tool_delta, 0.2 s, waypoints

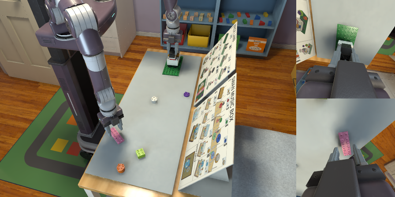R -200 816 640, 1 100 0, -81 0 -58, 46. L 91 738 1116, -1 100 0, -97 -1 25, 31. Base. Camera 873, -4 70 71, 100 6 0

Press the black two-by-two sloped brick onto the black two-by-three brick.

R499500500 L500500510500500500469 B500500500
